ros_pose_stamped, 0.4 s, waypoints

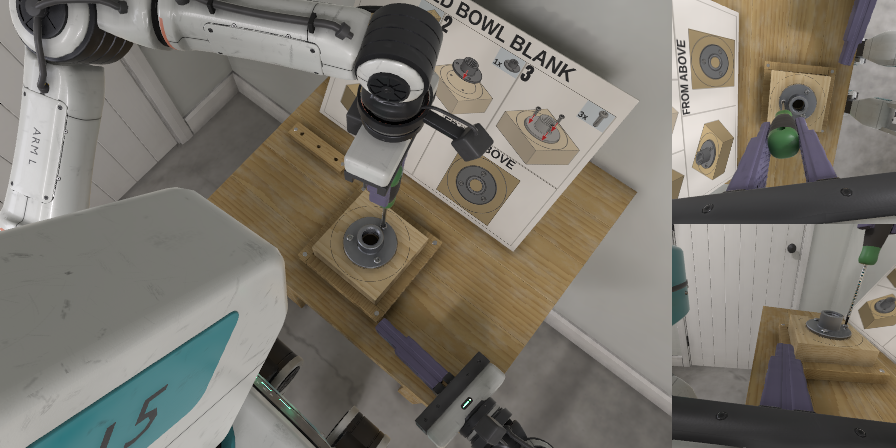R 307 -53 851, 9 98 -17, 100 -9 0, 0. L 427 53 1024, 0 0 -100, -97 -24 0, 31. Base. Camera 196 -101 1641, 23 25 -94, 65 -76 -5
right_pose: {position: {x: 0.3067, y: -0.0526, z: 0.8512}, orientation: {x: -0.565, y: -0.517, z: -0.474, w: 0.434}}
right_gripper: {position: 0.0000}
left_pose: {position: {x: 0.4269, y: 0.0527, z: 1.0236}, orientation: {x: -0.788, y: 0.616, z: -0.001, w: 0.000}}
left_gripper: {position: 0.0312}
base: {forward: 0.0000, left: 0.0000, turn_left: 0.000}

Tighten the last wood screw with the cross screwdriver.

left_pose: {position: {x: 0.4260, y: 0.0526, z: 1.0235}, orientation: {x: -0.970, y: 0.244, z: -0.001, w: 0.001}}
left_gripper: {position: 0.0000}
